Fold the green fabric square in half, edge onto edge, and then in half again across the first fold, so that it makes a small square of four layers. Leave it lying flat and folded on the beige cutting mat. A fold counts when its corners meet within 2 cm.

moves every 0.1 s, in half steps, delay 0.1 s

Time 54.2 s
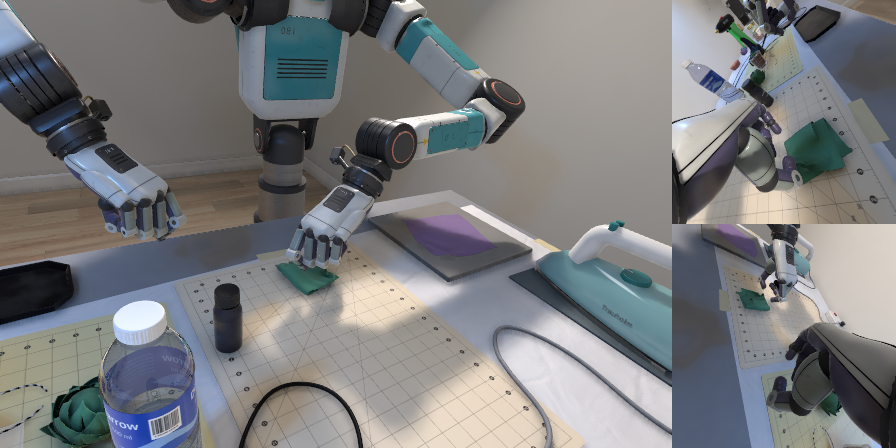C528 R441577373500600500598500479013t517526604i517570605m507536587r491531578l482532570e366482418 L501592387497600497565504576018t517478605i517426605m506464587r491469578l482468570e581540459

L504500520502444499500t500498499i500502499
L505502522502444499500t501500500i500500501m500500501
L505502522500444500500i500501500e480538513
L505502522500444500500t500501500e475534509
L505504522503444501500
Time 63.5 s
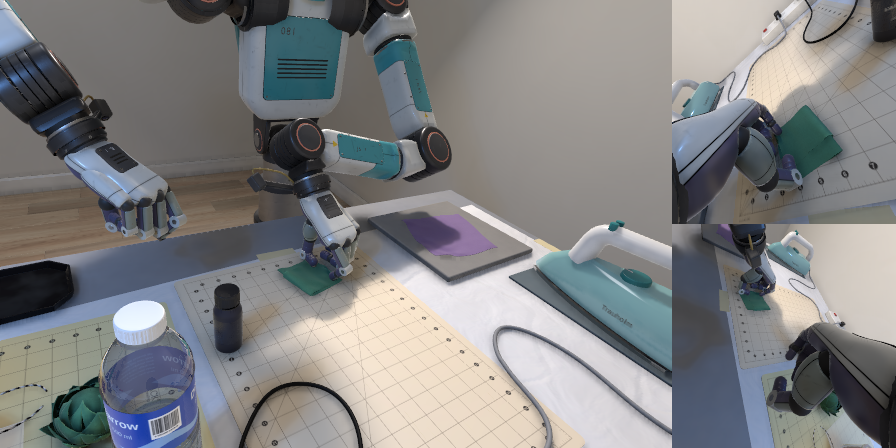C528 R441576373500600500598500479013t517526604i517570605m507536587r491531578l482532570e366482418 L504599396500600500432500573017t517477604i517427606m506464587r491469578l482468570e552566463

L514424502i500500499e515478480
L527418506e548446461
L543426509i500501500e581410451
L555436511e589402463
L558450512e576422488
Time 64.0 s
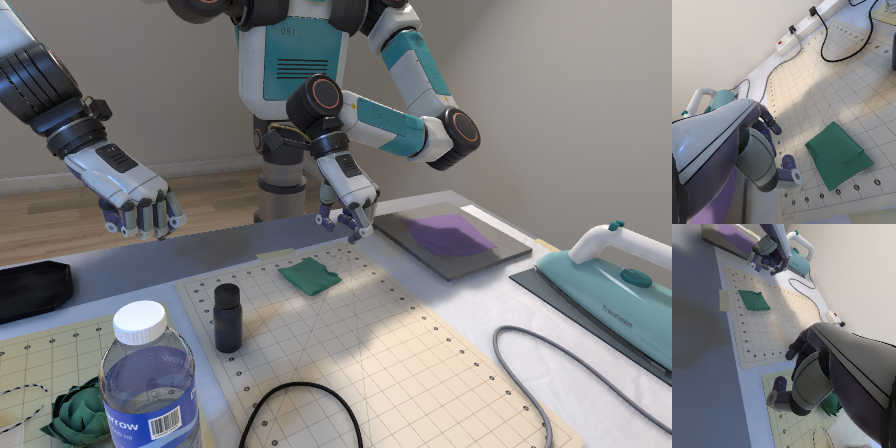C528 R442576373500600500598500479013t517526604i517570605m507536587r491531578l482532570e366482418 L512580397500600500432500573017t517477604i517427605m506464587r491469578l482468570e566550454

L551464512e556456508
L532480508e531482510
hold
hold
hold
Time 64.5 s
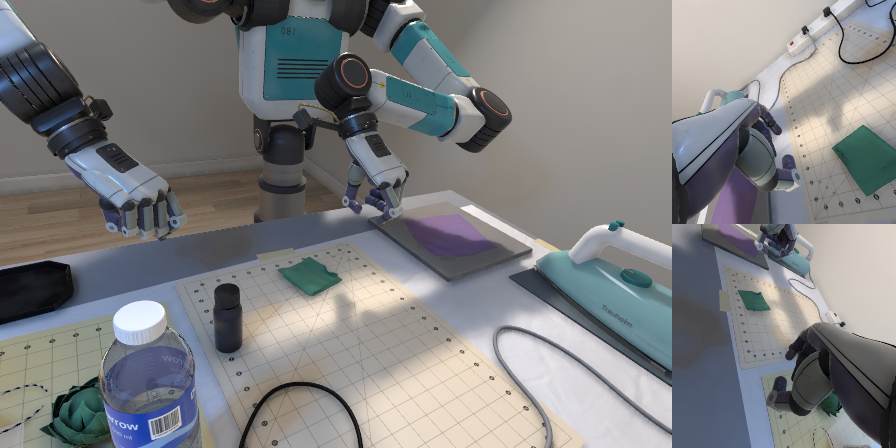C528 R442576373500600500598500479013t517526604i517570605m507536587r491531578l482532570e366482418 L519575399500600500432500573017t517477604i517427606m506464587r491469578l482468570e574544455

hold
hold
L501500502
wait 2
L501498502
hold
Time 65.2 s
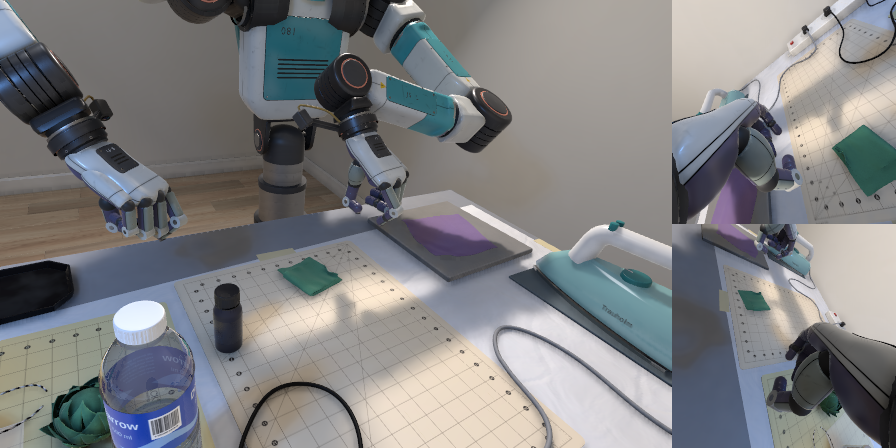C528 R442576373500600500598500479013t517526604i517570605m507536587r491531578l482532570e366482418 L520575399500600500432500573017t517477604i517427606m506464587r491469578l482468570e574544455

R499498503 L499498503
R500500500 L500500500
R504500498 L502500499
hold
hold
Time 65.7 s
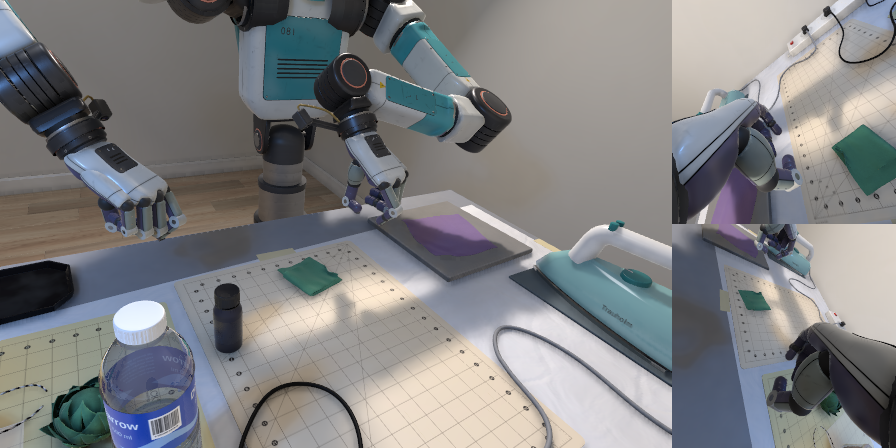C528 R442576373500600499598500479013t517526604i517570605m507536587r491531578l482532570e366483418 L520575399500600500432500573017t517477604i517427606m506464587r491469578l482468570e574544456

hold
R498500501
R496500502
hold
R500498500
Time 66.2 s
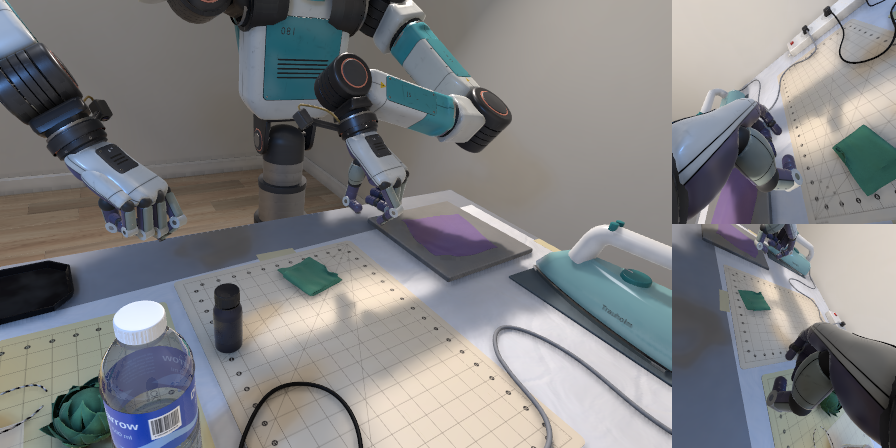C528 R441577373500600500598500479013t517526604i517570605m507536587r491531578l482532570e366482418 L520575399500600500432500573017t517477604i517427606m506464587r491469578l482468570e574544456

hold
hold
hold
hold
hold
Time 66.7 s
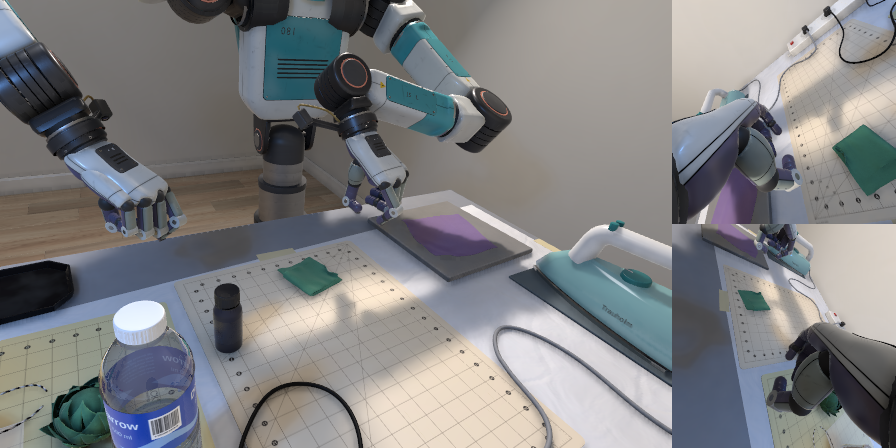C528 R441576373500600500598500479013t517526604i517570605m507536587r491531578l482532570e366482418 L520575399500600500432500573017t517477604i517427606m506464587r491469578l482468570e574544456

done
